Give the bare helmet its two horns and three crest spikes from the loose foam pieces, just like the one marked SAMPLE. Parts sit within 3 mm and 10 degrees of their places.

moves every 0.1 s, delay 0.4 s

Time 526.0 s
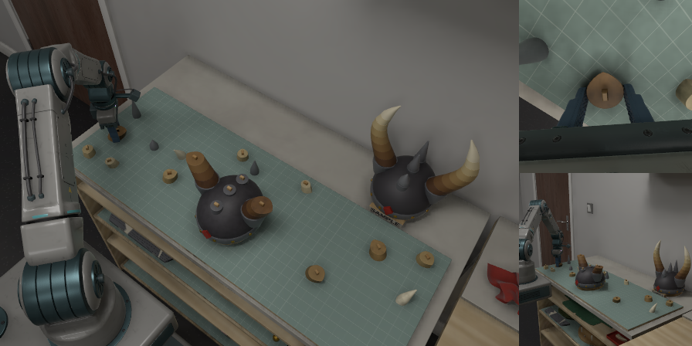C553 R396757476500600500517500402047e403642409

R532466474500507500500
R536467471500508500500
R537468470499508500500
R538470470499509500500
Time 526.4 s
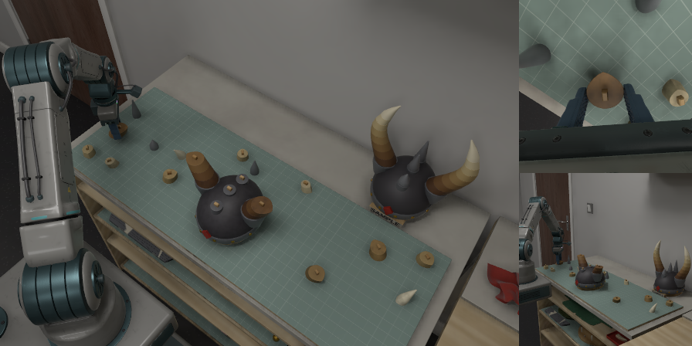C553 R401748472500600500516500401047e406631403

R538471469499509500500
R539472469499509500500
R539472469499508500500
R539473469500508500500
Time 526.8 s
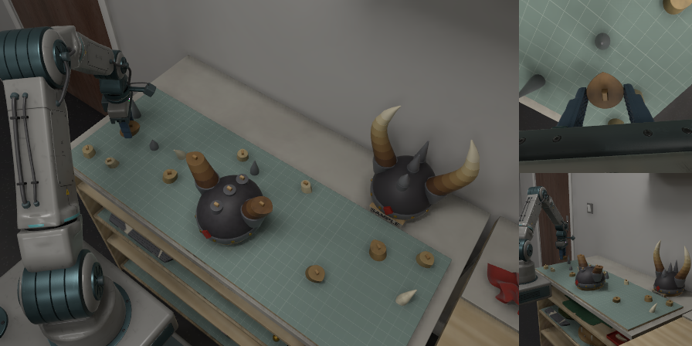C553 R416734461500600500504500400047e413617392

R539474468500509500500
R539475468499509500500
R541477468499508500500
R541479468500508500500
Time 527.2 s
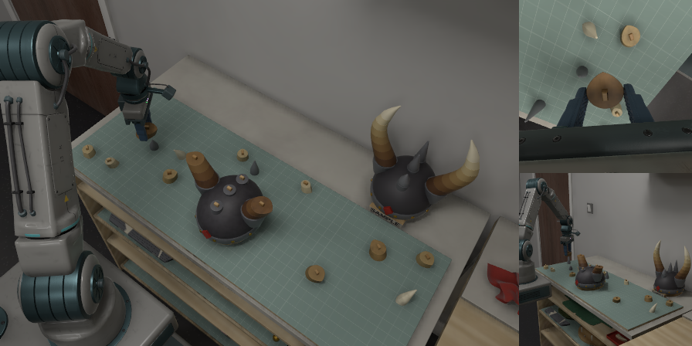C553 R432723448500600500492500400047e420606380

R542481467500509499500
R542483466499509499500
R542487466499508500500
R544491465500508500500
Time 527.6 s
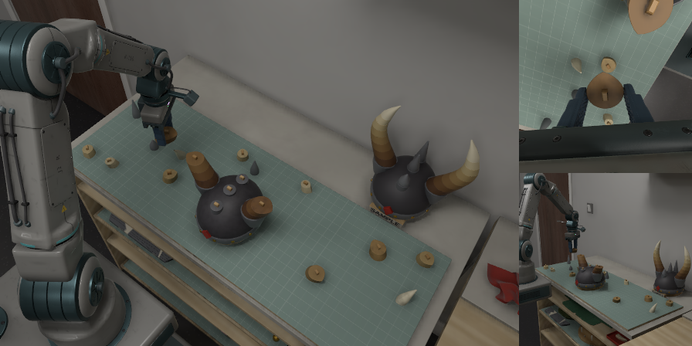C553 R451712433499600500478500402047e425599368

R544495465500509500500
R544498465500509500500
R544502465499509500500
R544505465499508500500
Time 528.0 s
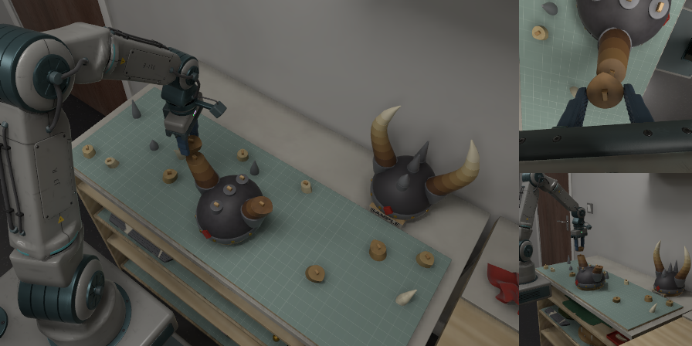C553 R467706421500600500468500405047e429596359

R544508465500508499500
R543510466500509499500
R539512469500509499500
R533513475500508500500
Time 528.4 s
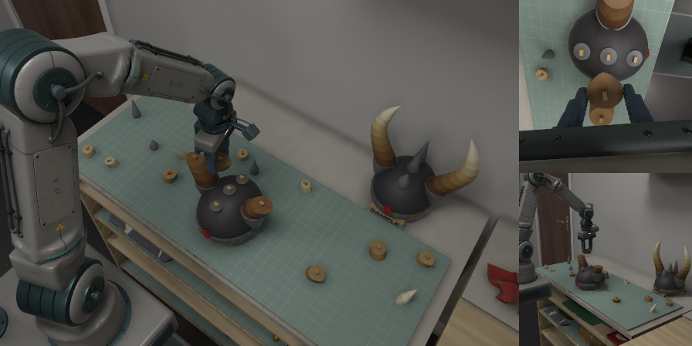C553 R485706406499600500456500410047e435596356

R524513482500507500500
R515512488500505500500
R507507494
hold
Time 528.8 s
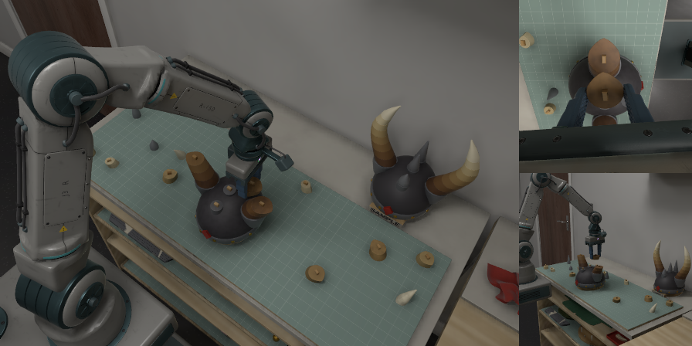C553 R504711392500600500444500417047e443598358

hold
hold
hold
hold
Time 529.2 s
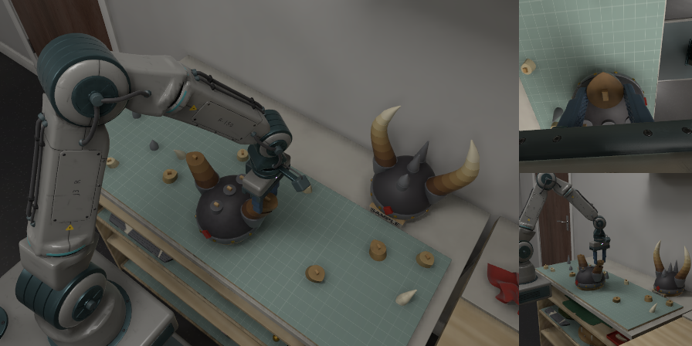C553 R508714388500600500440500420047e446600360

R504500498
R507499495500501500500
R510499494
R509499494
R506499496
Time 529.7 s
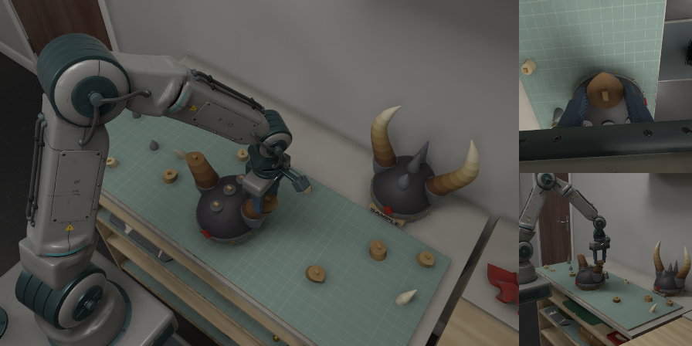C553 R508714388500600500440500420047e446600360

hold
hold
hold
R499501501
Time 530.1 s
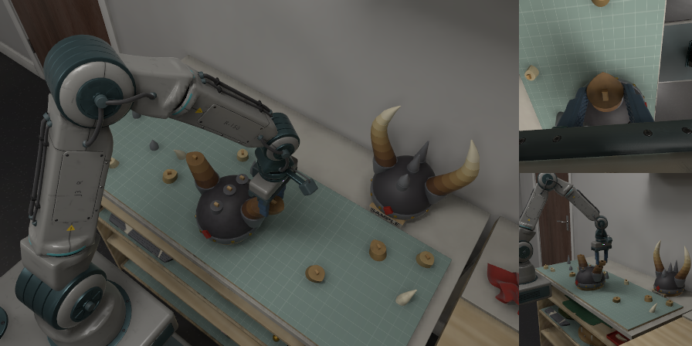C553 R512714386500600500440500420047e448600360

R497501502
R495501504
R495500504
R495501504
R496501503
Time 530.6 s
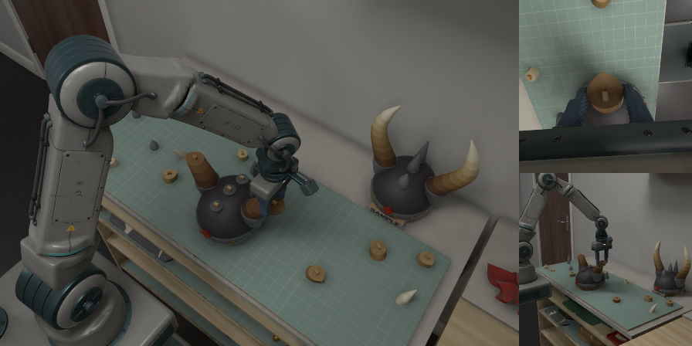C553 R511714386500600500440500420047e448600360

R496501504
R496501504
R495502504
R495502503
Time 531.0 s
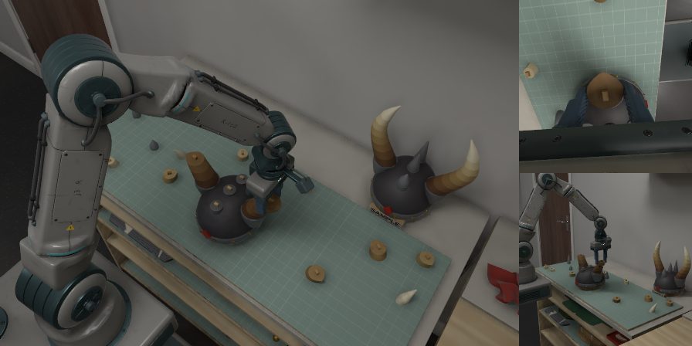C553 R509714388500600500440500420047e447600360

R496502503
R497503503
R498504502
R499504501
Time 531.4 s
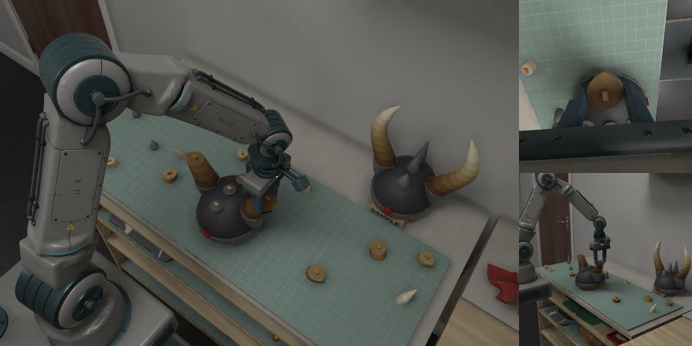C553 R507715389500600500440500420047e446600361

R500505500
R500506499
R500506499
R500506500
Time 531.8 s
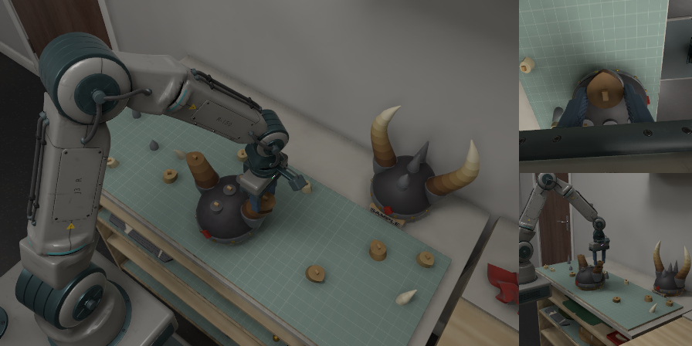C553 R506717390500600500440500420047e446600361

R500506500
R500506500
R500507500
hold
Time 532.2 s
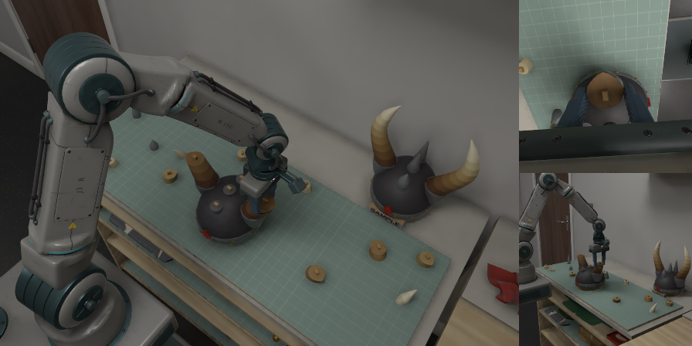C553 R506719390500600500440500420047e447601362

R500500501
hold
hold
hold
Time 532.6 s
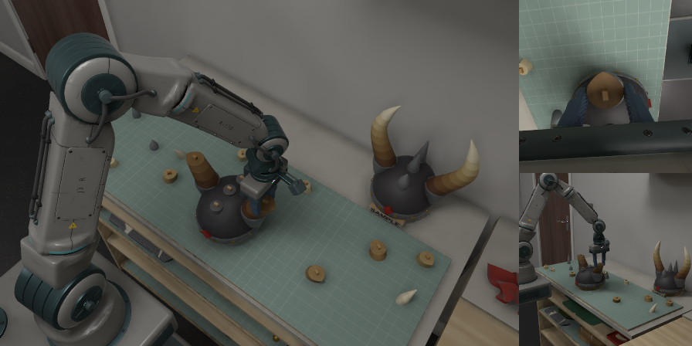C553 R507719390500600500440500420047e448601363

hold
hold
R499501500500500500515
hold
hold
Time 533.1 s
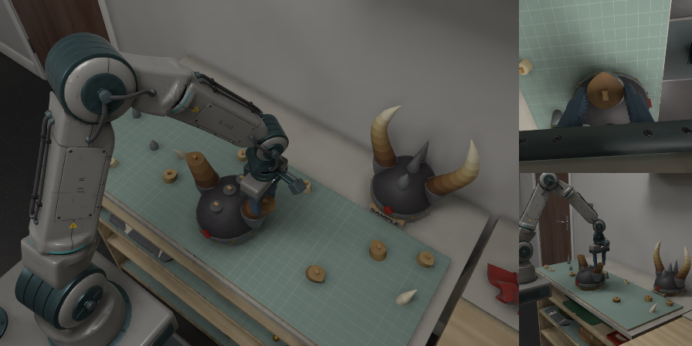C553 R507719390500600500440500420047e447601363

hold
R498494502
R493486507
R484479516
R473477525500499500500
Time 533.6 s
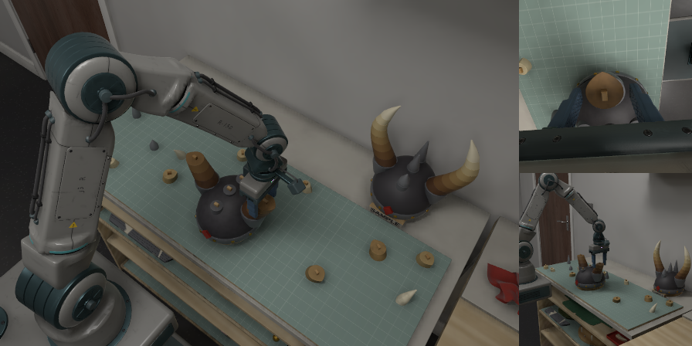C553 R506719390500600500440500420062e447601363

R464479533
R460483537
R459488539500499500489
R458492539
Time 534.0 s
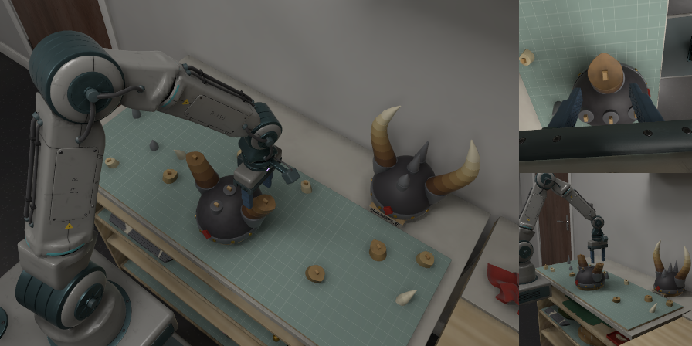C553 R500712396500600500440500420062e441598360

R458497540
R458503539
R459509539500499500500
R459514539
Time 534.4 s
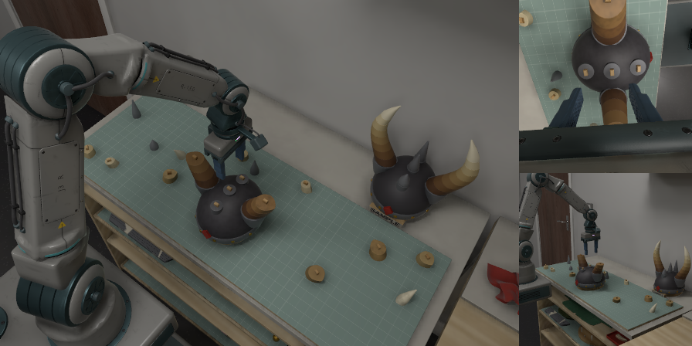C553 R481706414501600500441500419051e433597360

R460519537
R461523536500499501500
R462526536
R463528535
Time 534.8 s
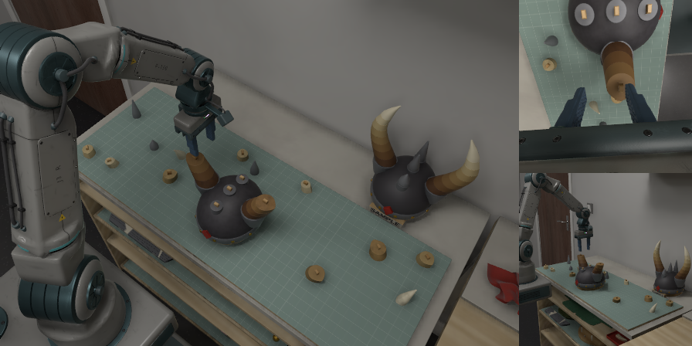C553 R466710428501600500442500419051e427599368

R464530534501499500500
R464531534
R465532533
R466534532500499500500
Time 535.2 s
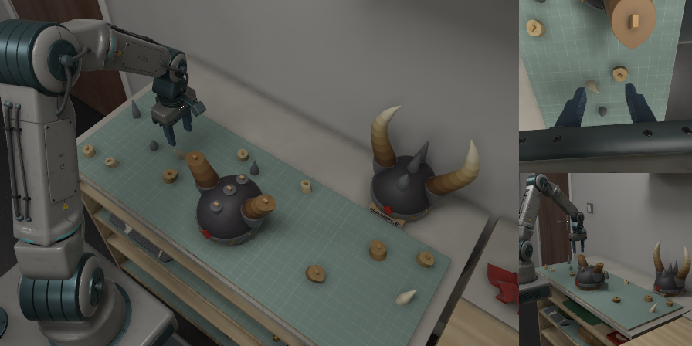C553 R448722445500600499442499418051e422606380

R469534529
R474534525501499500500
R481530518
R489524510
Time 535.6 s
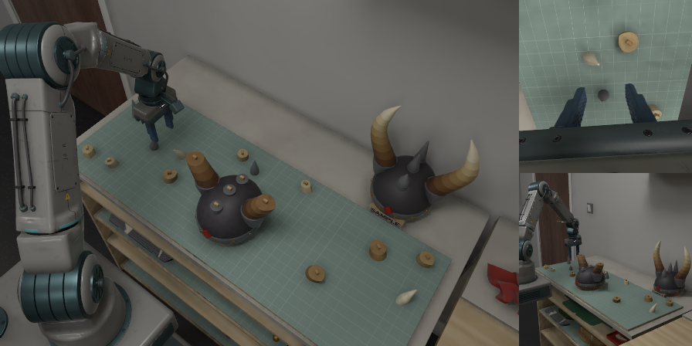C553 R435734457500600499443499418051e416617393

R495516505
hold
hold
hold
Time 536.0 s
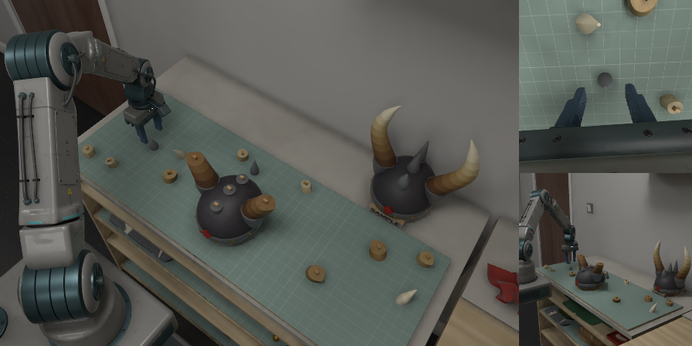C553 R426747465500600500444500417051e412628402

hold
hold
R501495500
R501492500
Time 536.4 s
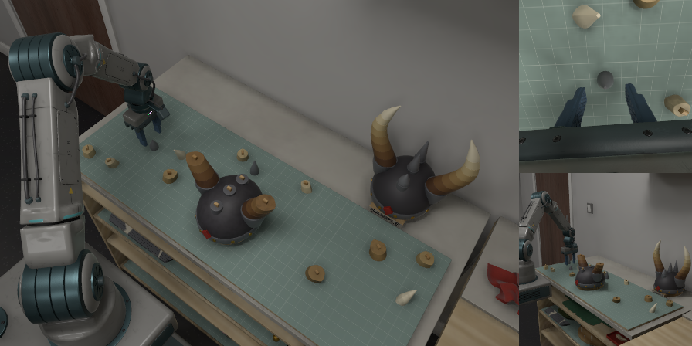C553 R426748465500600500444500417051e412629402

R501496500500499500500
R501504500
R501506501
hold
hold
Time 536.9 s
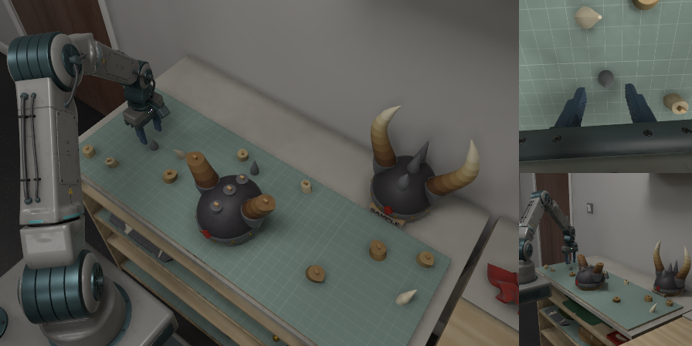C553 R426747465500600500445500417051e412628402

hold
R500496499
R500493499
R500497499
R500504499
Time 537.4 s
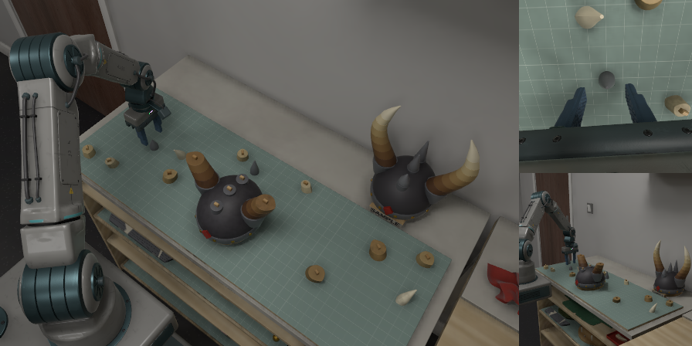C553 R426748466500600500445500417051e412629402

R499506499
hold
R500500500
hold
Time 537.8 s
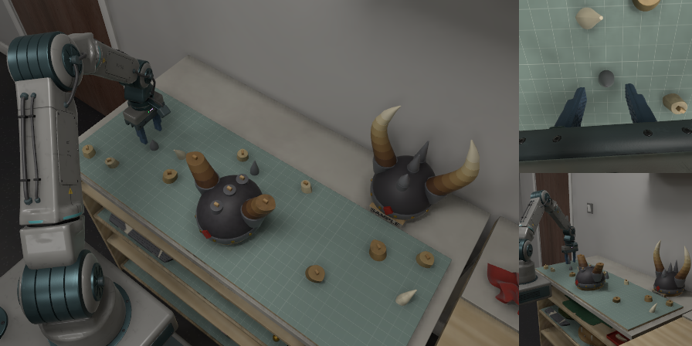C553 R426746465500600500445500417051e412628402

hold
hold
R500487500
R500474500
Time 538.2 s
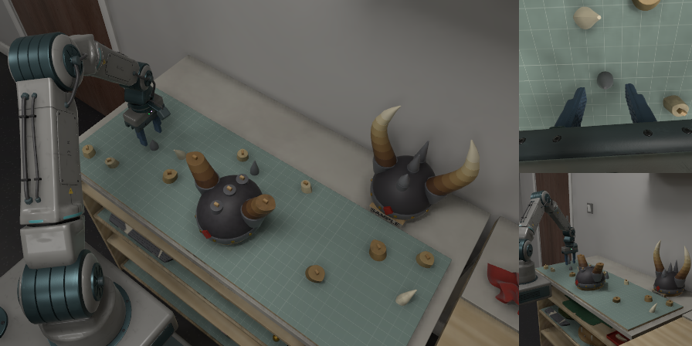C553 R426748465500600500445500417051e412628402

R500459500
R500450500
R500444500
R500442499
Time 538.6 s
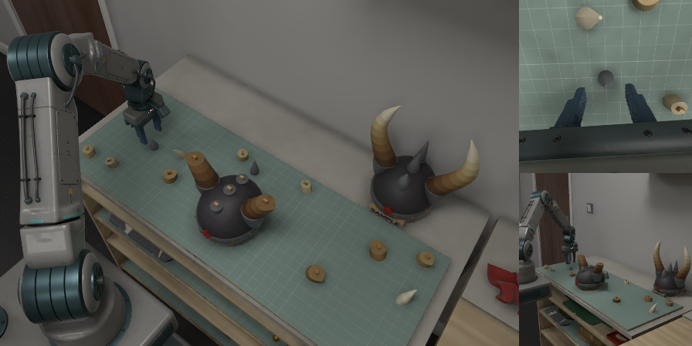C553 R426741465500600500445500417051e412626400

R500442499
R500441500
R500442500
R499444500
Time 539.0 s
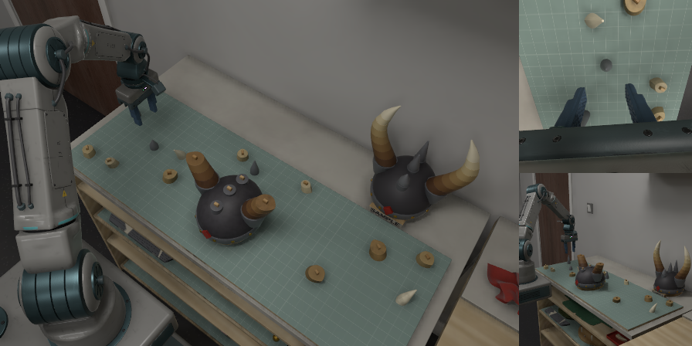C553 R426717465500600500445500417051e412616391

R500450500
R500459500
hold
R500500501
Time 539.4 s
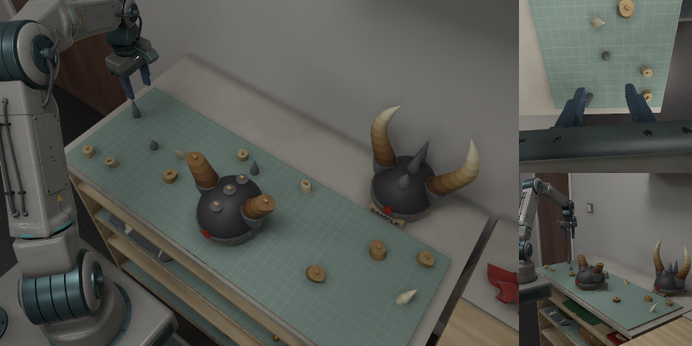C553 R426696465500600500445500417051e412609383

R501525501
R501542501
R501553500
R500557500
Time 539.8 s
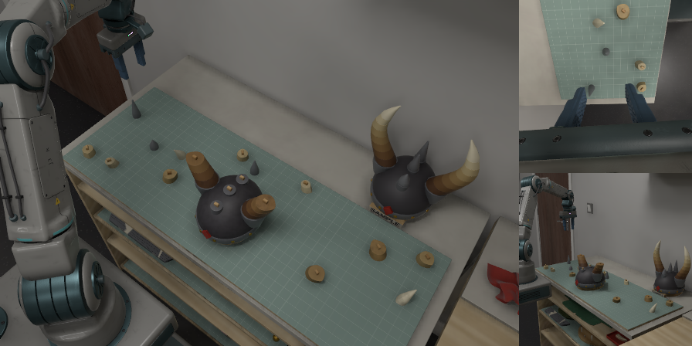C553 R426687465501600500445500417051e413607380

R500559500
R500559500
R500558499
R501557500
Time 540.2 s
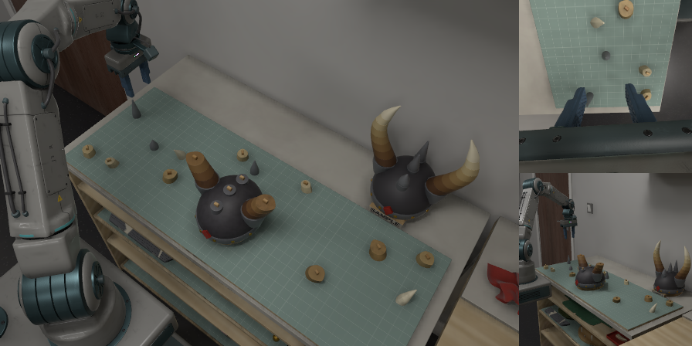C553 R426710465500600500445500417051e412611386

R500553500
R500546500500501500500
R500535500
R500524500
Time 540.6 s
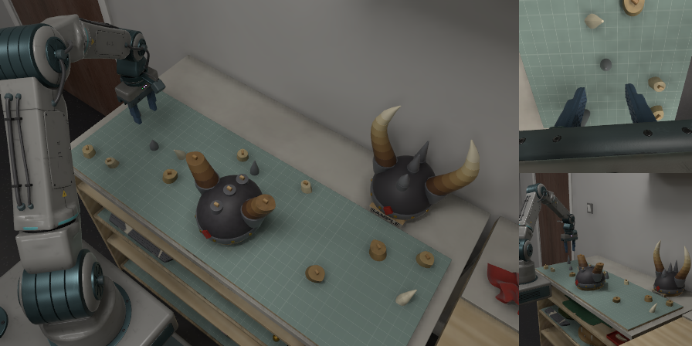C553 R426731465500600500445500417051e412620396

R500512500
hold
hold
hold
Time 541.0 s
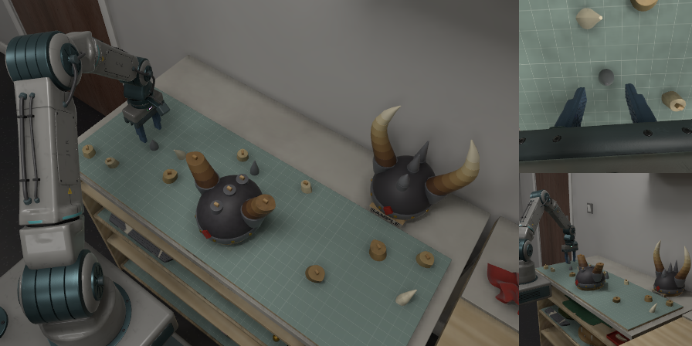C553 R426747465500600499444500417051e412628402

hold
R500488499
R500474499
R500459500
R500450500
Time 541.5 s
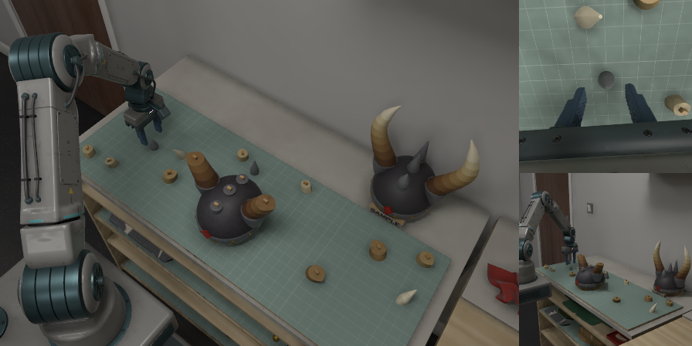C553 R426747465500600500444500417051e412629402

R500444500
R500442499
R500441500
R500441500
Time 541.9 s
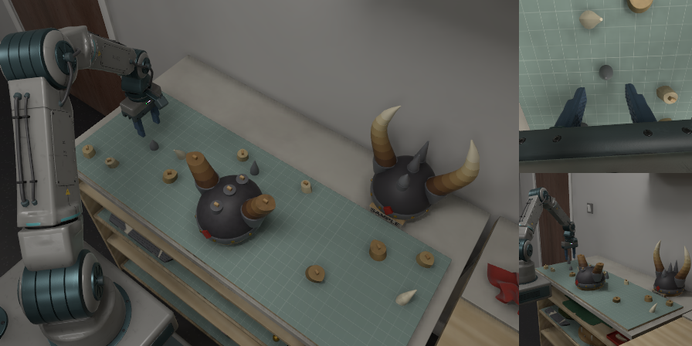C553 R426733465500600500444500417051e411621396

R500442500
R500444500
R501450500
R501460499
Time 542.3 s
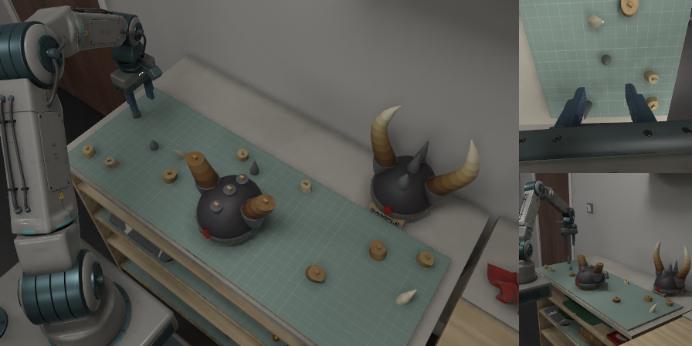C553 R426708465500600500444500417051e412612387

R500480499
R500500500
R500525501
R500542501
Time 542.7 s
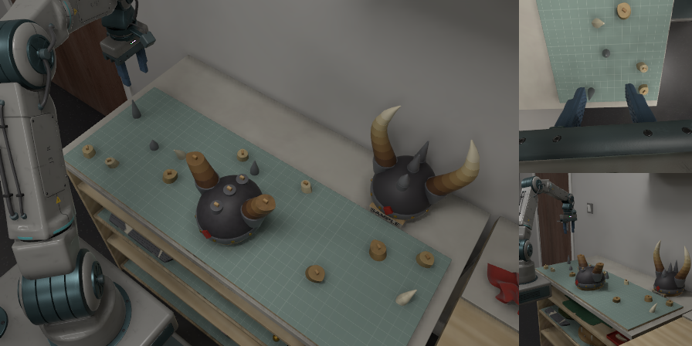C553 R426687465501600500444500417051e412607381

R500553500
R500557500
R501559500
R500559500
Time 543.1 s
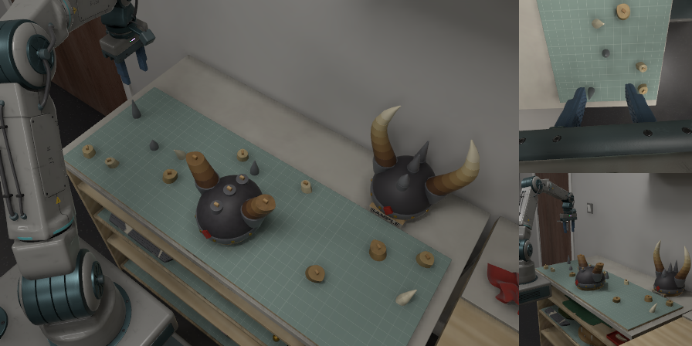C553 R426695465500600500444500417051e412609383

R500558499
R500556500
R500552500
R500546500
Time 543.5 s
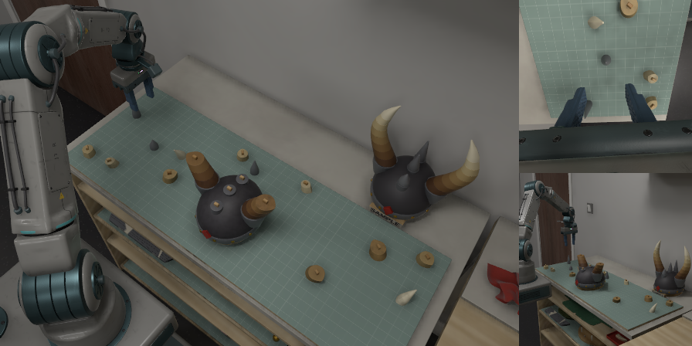C553 R426719465500600499444500417051e412616391

R501535499
R500525500
R500512500
R500504500
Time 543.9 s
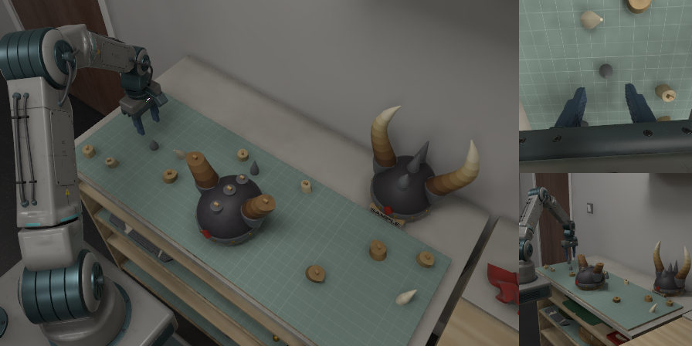C553 R426741465500600499444500417051e412625400

hold
hold
R500487500
R500474500
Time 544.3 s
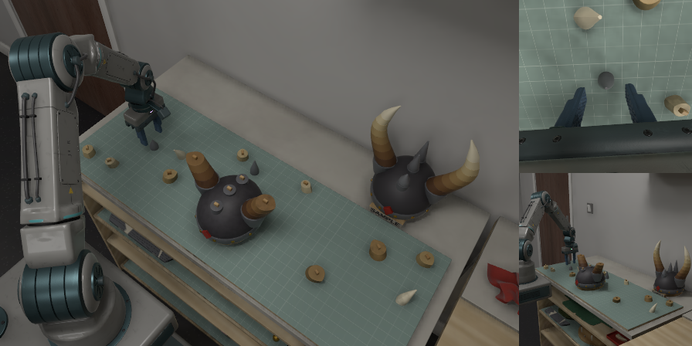C553 R426748465500600500444500417051e412629402

R500458500
R500450499
R500444500
R500442499500500500500
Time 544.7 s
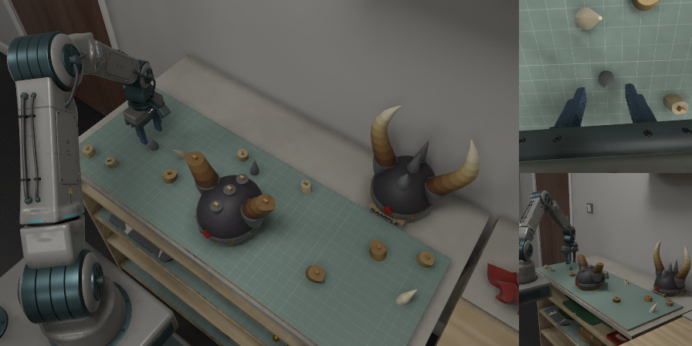C553 R426743465500600500444500417051e412626400

R500442500
R500442500
R500442500
R500443500
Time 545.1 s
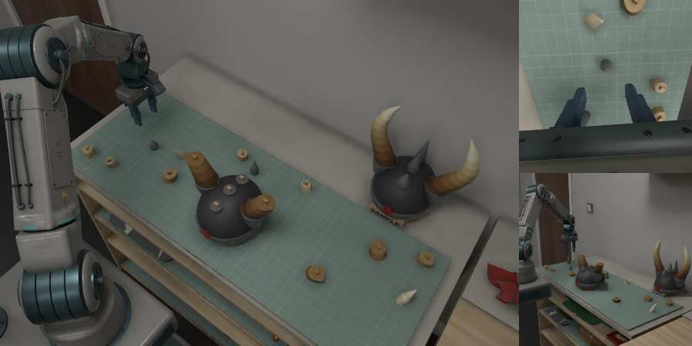C553 R426721465500600500444500417051e411616391

R500449500
R500460500
R500480500
R500500500
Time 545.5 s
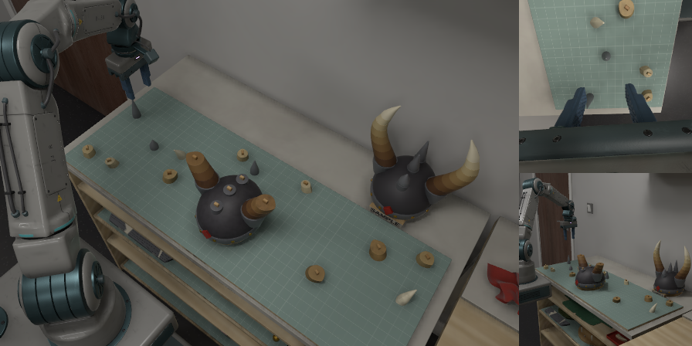C553 R426696465500600500444500417051e412609383

R500524500
R500542500
R500553501
R501557500
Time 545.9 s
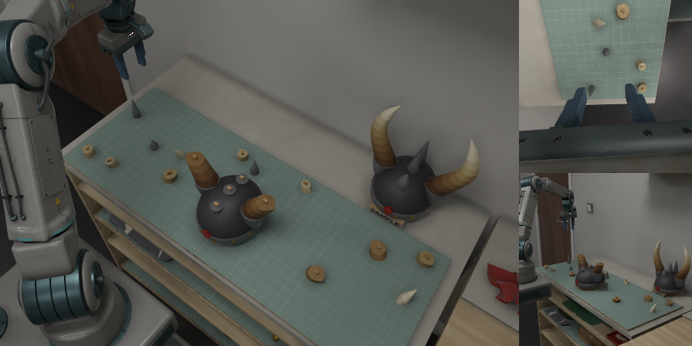C553 R426686465501600500444500417051e412607380

R501559500
R500559500
R499558500
R500557500
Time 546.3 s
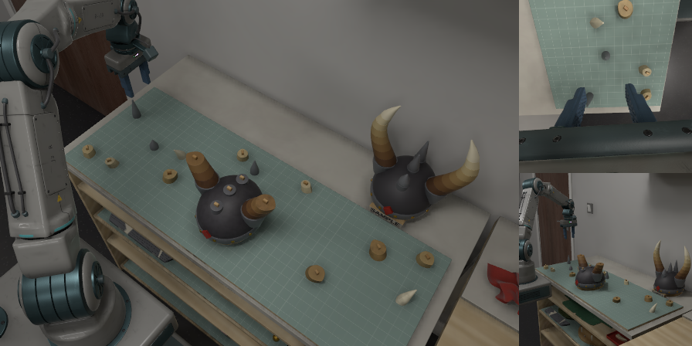C553 R426706465500600500444500417051e412611386

R500552500
R500546500
R500535500
R500525500
